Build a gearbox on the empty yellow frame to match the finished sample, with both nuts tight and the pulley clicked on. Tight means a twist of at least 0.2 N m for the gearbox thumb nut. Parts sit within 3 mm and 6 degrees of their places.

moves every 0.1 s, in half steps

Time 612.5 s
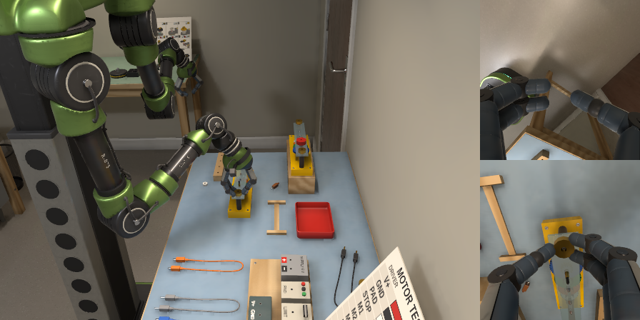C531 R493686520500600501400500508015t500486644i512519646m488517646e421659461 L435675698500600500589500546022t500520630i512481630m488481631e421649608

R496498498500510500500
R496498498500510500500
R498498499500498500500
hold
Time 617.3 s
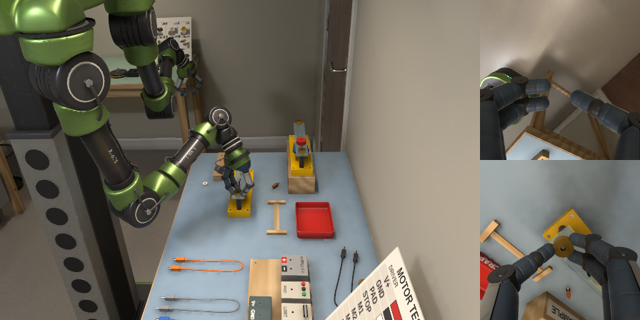C531 R493686520501600500423500564014t500486645i512519646m488516646e427658469 L435675698500600500589500546022t500520630i512481630m488481631e421649608

R498498499502476501500t500504499i500497499m500497499
R496498498502466501500t500499500i500501500m500501500
R496498498500460500500t500498500i500502500m500502500
R496498498500458500500t500497500i500503500m500503500
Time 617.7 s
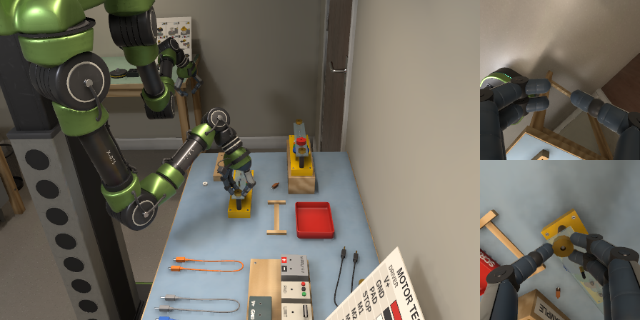C531 R493686520500600501413499550019t500483645i512521647m488517646e425658467 L435675698500600500589500546022t500520630i512481630m488481631e421649608

R496498498500458500500t500495500i500504500m500505500
R496498498500458500500t500493500m500506500
R496498498500458500500t500494500i500501500m500504500
R498498499500458500500i500499500
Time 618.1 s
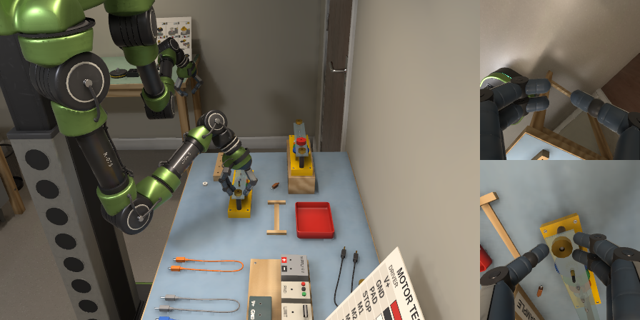C531 R493686520499600500403499526030t500477645i512525647m488523646e423659464 L435675698500600500589500546022t500520630i512481630m488481631e421649608

R498498499502460501500
R498500499502472501500
hold
hold
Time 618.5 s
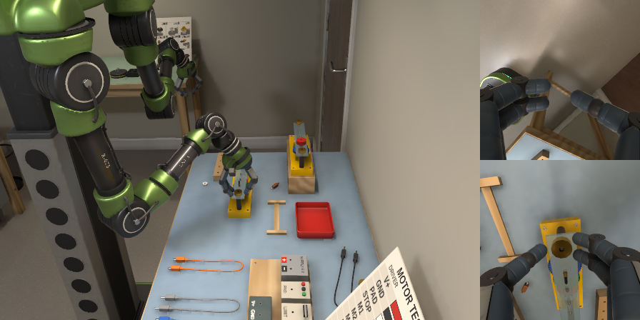C531 R493686520499600500400499508031t500475645i512523647m488523646e421659461 L435675698500600500589500546022t500520630i512481630m488481631e421649608

hold
R499498497t500503500i500496500m500497500
Rt500504500i500495500m500496500
Rt500504500i500495500
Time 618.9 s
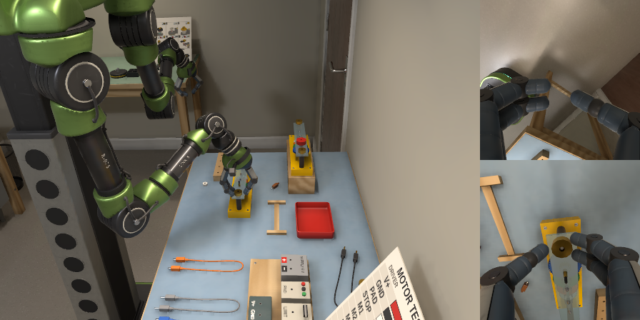C531 R493686520499600501400499508025t500478645i512520647m488521646e421659461 L435675698500600500589500546022t500520630i512481630m488481631e421649608

Rt500504500i500495500m500496500
Rt500504500i500495500m500496500
Rt500504501i500499500m500496501
Rt500504500i500500499m500501500
Rt500504498i500495498m500497499
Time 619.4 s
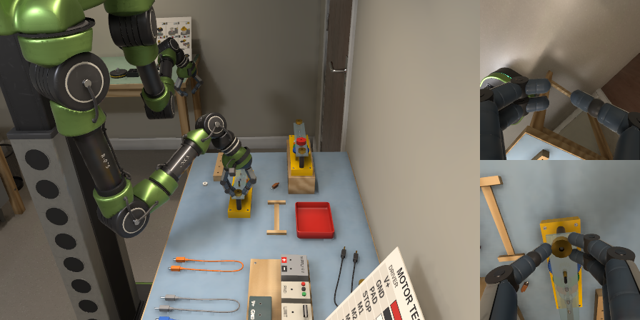C531 R493686520499600501400499508019t500482646i512519647m488519647e421659461 L435675698500600500589500546022t500520630i512481630m488481631e421649608

Rt500512494i500487496m500490496
Rt500518491i500482494m500484494
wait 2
R498498499500506500500t500513495i500486495m500489496
R498498499500512500500
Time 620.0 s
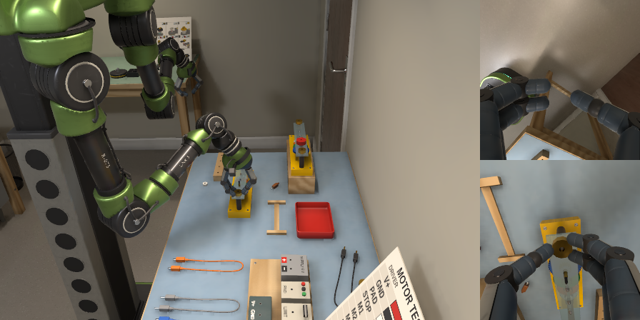C531 R493686520498600501400498510016t500484644i512517646m488516646e421659462 L435675698500600500589500546022t500520630i512481630m488481631e421649608

R498498499501516498500
R499498497501516498500
R499498497498518499500t500516493i500484494m500487495
R499498497498518499500t500518492i500483493m500485494
